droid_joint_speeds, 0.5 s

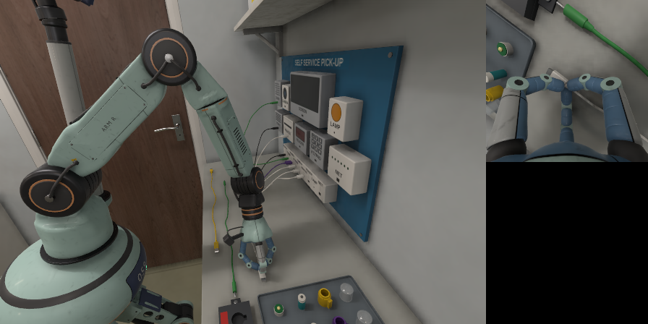R joints -2 36 118 125 -29 144, 396 -84 3, -1 -40 -92, 1 92 -40, 5, tips 0 -13 130, 9 4 133, -8 4 133. Torso joints 255. Base. Camera 320 -518 539, 12 90 -42, 98 -17 -9

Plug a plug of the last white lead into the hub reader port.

[-0.22, 0.07, -0.05, -0.26, -0.45, 0.41, 1.00, 0.000, 0.000, 0.000, 0.000, 0.000, 0.000, 0.000, 0.000, 0.000, 0.000, 0.000, 0.000, 0.000]
